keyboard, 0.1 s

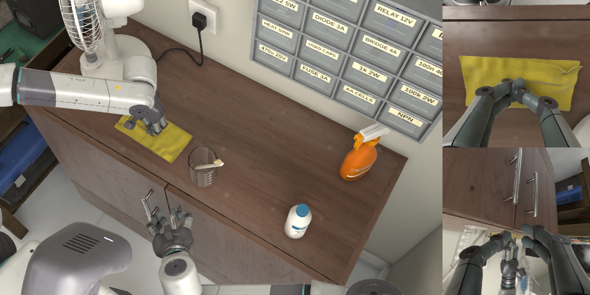R -123 1124 417, -19 57 80, -94 13 -32, 15, tips 0 -17 145, 12 15 146, -12 16 146. L -177 1127 664, 1 100 -2, -82 2 57, 0, tips 0 -7 138, 12 6 141, -12 4 142. Camera 1950, 1 88 48, 100 -1 0

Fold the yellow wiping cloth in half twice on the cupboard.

L> z47 thumb 0 7 0 index 0 -8 0 middle 0 -8 1
